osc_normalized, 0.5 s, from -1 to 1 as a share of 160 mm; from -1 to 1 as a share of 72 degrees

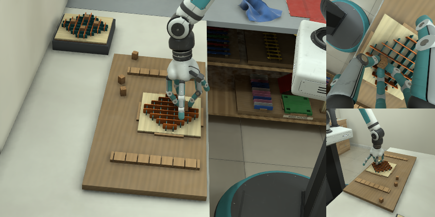R 467 174 77, -19 15 -97, 96 -19 -22, 15, tips 0 -15 147, 100 -32 139, 10 14 147, -8 12 146, -100 -32 139. Camera 292 1443 1068, 15 -77 -63, -97 -25 7

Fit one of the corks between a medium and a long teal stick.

[0.005, 0.016, -0.024, -0.058, -0.027, -0.001, 1.00, 0.000, 0.000, 0.000, 0.000, 0.000, 0.000, 0.000, 0.000, 0.000, 0.000, 0.000, 0.000, 0.000, 0.000, 0.000]
